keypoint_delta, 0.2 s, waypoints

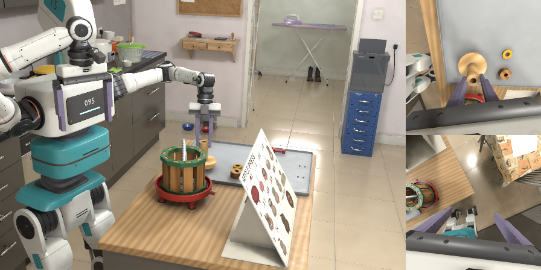R -323 419 1199, 0 100 0, -77 0 -63, 128. L 18 680 1701, -1 97 -26, 100 0 -4, 38. Base. Camera 1679, 1 35 94, 100 -2 0

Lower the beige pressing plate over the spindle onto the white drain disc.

R500500500 L497451489490500500510500500
